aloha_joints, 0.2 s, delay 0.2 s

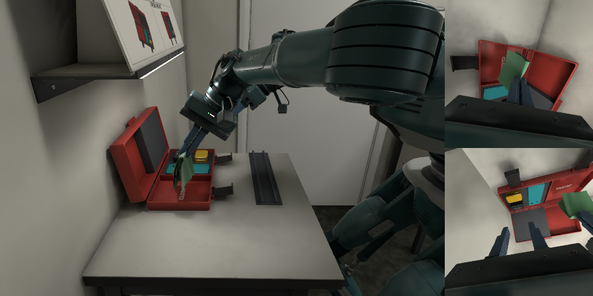R joints 96 43 -97 129 -138 84 -90, 491 -130 146, 76 0 -65, 0 100 -1, 40. L joints 104 20 -105 94 69 -70 -11, 573 47 124, 56 0 -83, 83 -1 56, 2. Torso joints 307. Base. Camera 479 592 378, 2 -91 -42, -100 -2 -1
[1.811, 0.357, -1.833, 1.635, 1.198, -1.226, -0.194, 0.02, 1.675, 0.752, -1.689, 2.251, -2.412, 1.460, -1.565, 0.36, 0.307, 0.000, 0.000, 0.000]

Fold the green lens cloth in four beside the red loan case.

[1.769, 0.305, -1.843, 1.527, 1.143, -1.175, -0.213, 0.03, 1.675, 0.753, -1.689, 2.252, -2.412, 1.459, -1.565, 0.36, 0.307, 0.000, 0.000, 0.000]
